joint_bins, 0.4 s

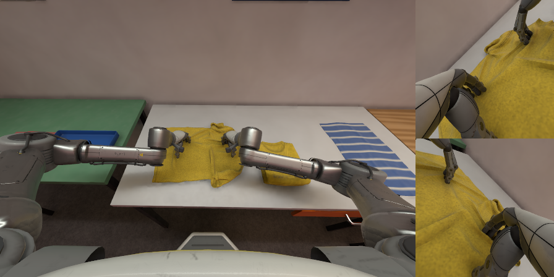R joints 38 44 -65 118 19 -69 62, 572 -108 837, 0 0 -100, 94 34 0, 72, tips 11 7 134, 25 95 135, 6 95 135, -11 90 132. L joints 52 54 -86 119 18 -57 78, 574 130 836, 1 -1 -100, -94 35 -1, 91, tips 10 2 134, 25 -105 135, 7 -105 135, -12 -105 131. Torso joints 757. Base. Head 0 50. Camera 131 0 1451, 64 0 -77, 0 -100 0

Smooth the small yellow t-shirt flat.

128 128 128 128 128 128 128 176 128 128 128 128 128 128 128 128 128 128 128 128 128 130 128 128 127 130 128 222 128 128 128 128 128 128 127 128 128 128 128 128 129 128 128 128 128 128
